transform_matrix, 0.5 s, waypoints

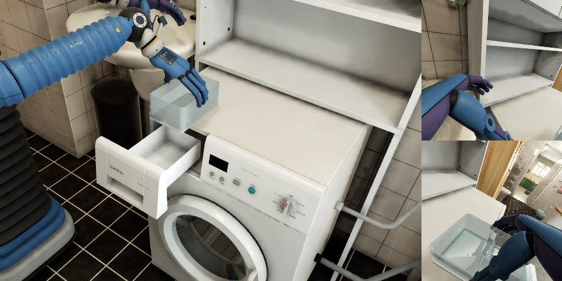R 767 336 253, 2 32 -95, 100 -1 2, 116, tips 14 -24 140, 23 109 143, 6 110 142, -11 110 138. L 562 512 329, 78 -1 -63, -11 -99 -13, 116, tips 15 27 139, 23 -111 142, 6 -111 142, -11 -111 137. Camera 1348 -429 844, -42 66 -63, 82 56 5
right matrix: 0.001 1.000 0.017 0.767 0.948 -0.006 0.318 0.336 0.318 0.016 -0.948 0.253; gripper: 0.116; thumb: 0.014 -0.024 0.140; index: 0.023 0.109 0.143; middle: 0.006 0.110 0.142; ring: -0.011 0.110 0.138
left matrix: 0.619 -0.111 0.777 0.562 -0.170 -0.985 -0.006 0.512 0.767 -0.129 -0.629 0.329; gripper: 0.116; thumb: 0.015 0.027 0.139; index: 0.023 -0.111 0.142; middle: 0.006 -0.111 0.142; ring: -0.011 -0.111 0.137

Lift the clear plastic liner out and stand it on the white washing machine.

right matrix: -0.001 1.000 0.026 0.771 0.940 -0.008 0.341 0.354 0.341 0.025 -0.940 0.251; gripper: 0.104; thumb: 0.016 0.009 0.147; index: 0.021 0.084 0.144; middle: 0.006 0.097 0.143; ring: -0.010 0.103 0.139
left matrix: 0.619 -0.111 0.777 0.561 -0.169 -0.986 -0.006 0.511 0.767 -0.128 -0.629 0.329
